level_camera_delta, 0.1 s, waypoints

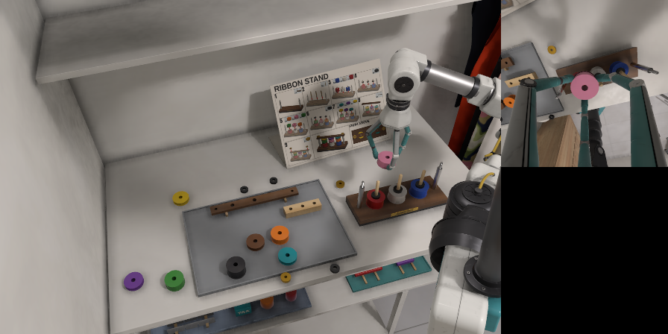R 350 950 978, 0 100 0, 85 0 -52, 49, tips 0 -30 199, 27 16 199, -27 16 199. Base. Camera 1133, -5 70 71, 100 7 0

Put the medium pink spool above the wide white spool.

R541509458500493500485t500514497i481489495m519489495 B500500500
